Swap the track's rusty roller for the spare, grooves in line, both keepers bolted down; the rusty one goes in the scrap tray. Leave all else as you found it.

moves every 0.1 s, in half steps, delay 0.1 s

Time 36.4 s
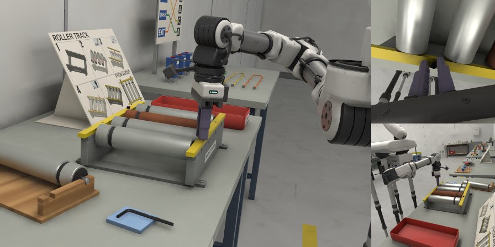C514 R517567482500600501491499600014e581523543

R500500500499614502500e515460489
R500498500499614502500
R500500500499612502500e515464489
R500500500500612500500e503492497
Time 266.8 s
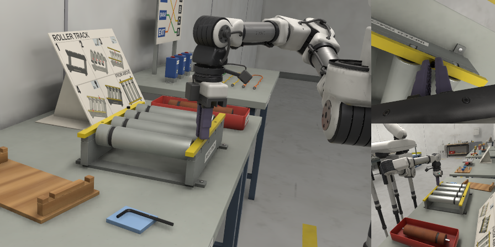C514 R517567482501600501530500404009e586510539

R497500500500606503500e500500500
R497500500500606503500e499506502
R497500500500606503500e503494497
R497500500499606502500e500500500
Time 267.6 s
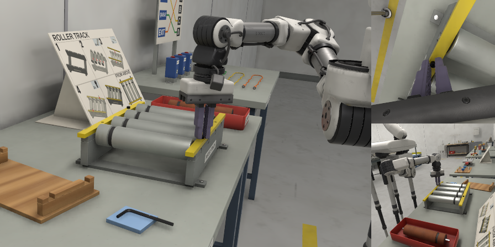C514 R517567482500600501405501469009e586510540

R500500500500560500500
R498500499499534502500
R498500499499524502500
R498500499500522500500
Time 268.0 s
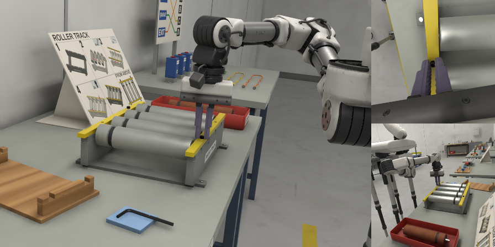C514 R517567482500600501400500510009e586509539

R500500500500522500500
R500500500500528500500e504490495
R500500500500540500500
R500500500500540500500
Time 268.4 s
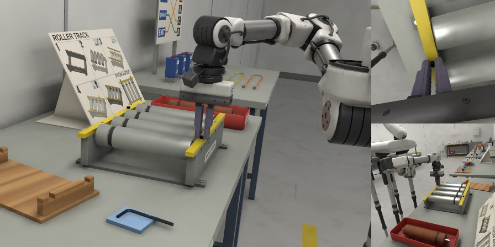C514 R517567482501600501404500529008e587507538

R499500502502524501500
hold
R500500500500502500500
hold
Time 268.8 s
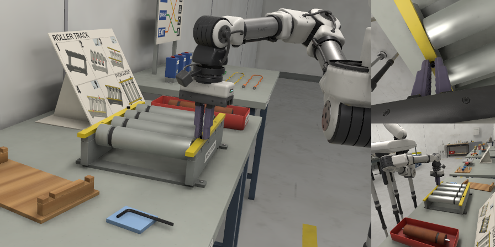C514 R517567482500600501410500543008e588504537

R500500500500500500515
R500500500500500500506
hold
hold
R500500500500482500500
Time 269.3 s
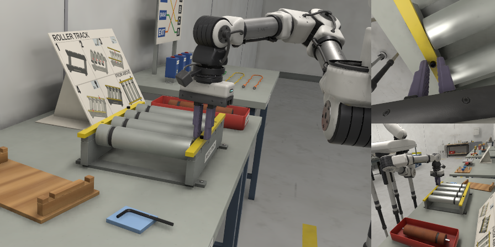C514 R517567482500600501410500543014e588504537

R500500500500442500500
R500500500500412500500e485552521
R500500500498402499500
R498500499500400497500
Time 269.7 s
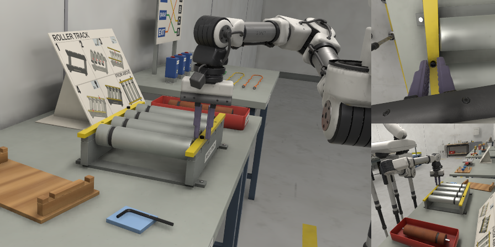C514 R517566482500600501400500499014e586510539

R500502500501400498500
R500502500500400500500
R500500500500400500500
R500498500500400500500e495516503
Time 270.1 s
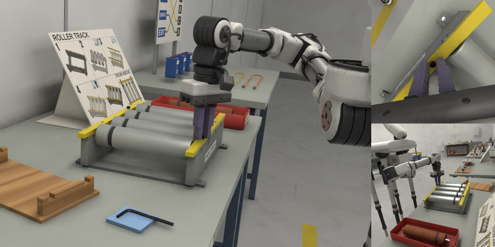C514 R517567482500600500427500432014e583520542

R500500500500400500500e497500497
R500500500501418498500e503484497
R500500500500456500500
R500500500
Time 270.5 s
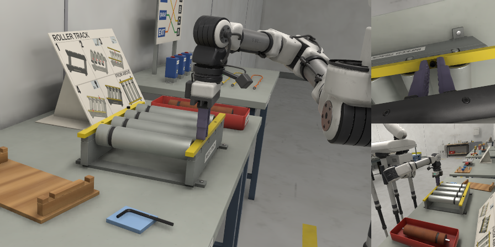C514 R517567482500600501482501402014e582521543

hold
hold
R500500500500502500486
hold
hold
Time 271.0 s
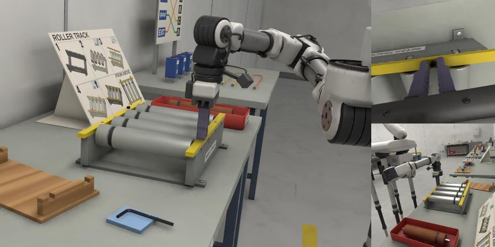C514 R517567482500600501483501401014e582521543

hold
hold
hold
R500500500500518500500
R500500500500554500500
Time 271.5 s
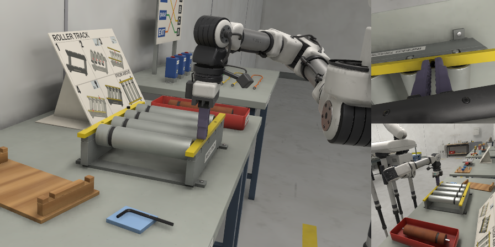C514 R517567482500600501482501402009e582521543

R500500500500586500500
R500500500500596500500
R500500500500586500500
R500500500500560500500
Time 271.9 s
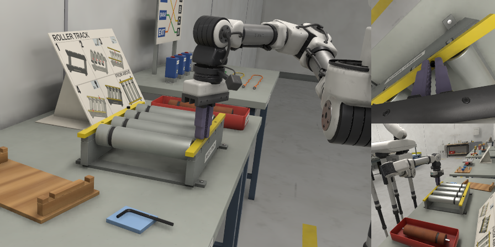C514 R517567482500600501430501429008e585513541

R500500500500540500500e505484494
R500500500500490500500
hold
hold
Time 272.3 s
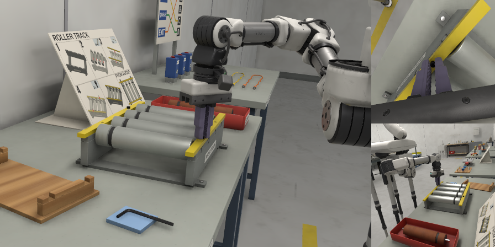C514 R517567482501600500421501438008e586510539

hold
hold
R500500500500500500516
hold
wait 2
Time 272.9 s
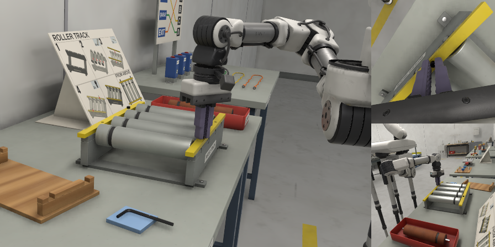C514 R517567482501600500422501437015e586511540

hold
hold
R500494500
R500472500
R501448498499496502500
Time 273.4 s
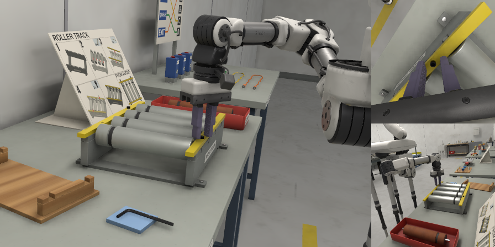C514 R517565482501600500422501437024e586510540

R508426496499488502500
R517416496500476500500
R525418492500464500500
R531426492500458500500
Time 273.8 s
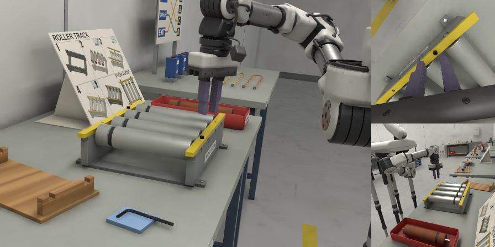C514 R519550481499600500431500428024e588507538

R529438493498458499500
R524448494500462497500
R518460494501470498500
R515472494500480500500
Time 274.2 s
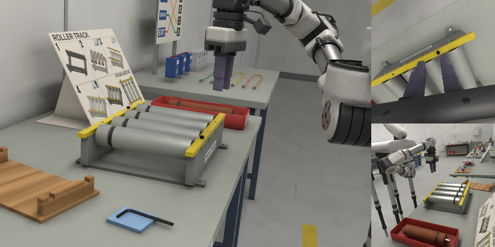C514 R525537480500600500454500411024e588507538

R507486498
hold
R500500500
hold
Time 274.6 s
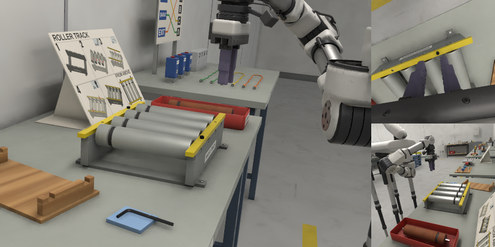C514 R526534480500600500459500409024e588507538

R500500500500498500500
hold
hold
hold
hold
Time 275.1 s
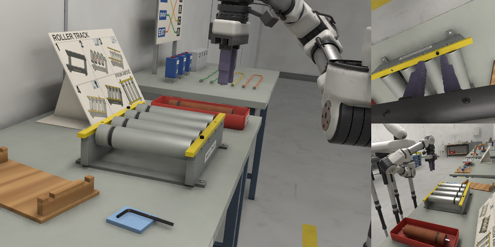C514 R526534480500600500460500408024e588507538

hold
hold
hold
hold
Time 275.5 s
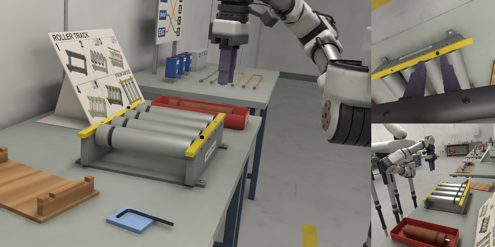C514 R526534480500600500460500408024e588507538

hold
hold
hold
hold
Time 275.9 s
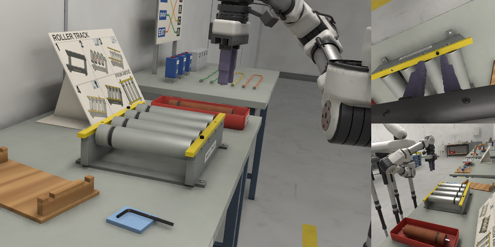C514 R526534480500600500460500408024e588507538

done
